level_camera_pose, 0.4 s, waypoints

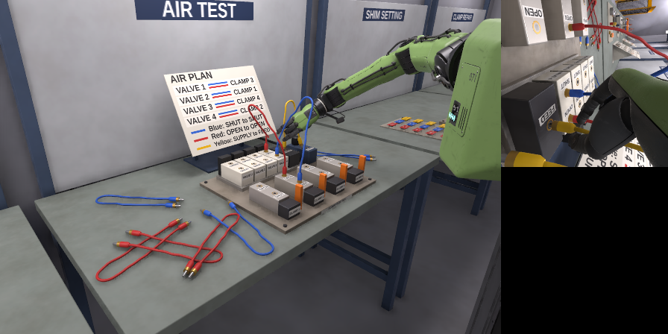R 132 383 1183, -64 67 38, -51 0 -86, 1, tips 20 32 124, 21 64 125, 6 33 91, -12 73 122. Base. Camera 1361, 0 39 92, 100 0 0
R533596546436567538449500414001t500500500i500500500m500500500r500500500 B500500500

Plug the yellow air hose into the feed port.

R533596546433564538450499413001
